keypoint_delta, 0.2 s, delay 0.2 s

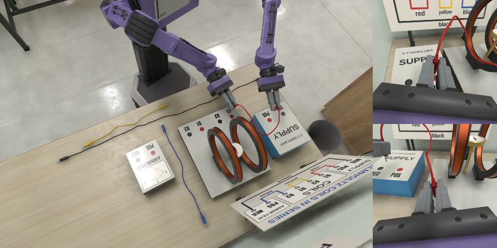R 223 930 460, 53 28 -80, -80 -15 -58, 11. L 389 893 439, 19 31 -93, -98 14 -15, 11. Base. Camera 1059, 3 93 37, 100 -4 0

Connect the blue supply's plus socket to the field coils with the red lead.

R523547512474457470489466489 L484535484544451496520460499 B500500500
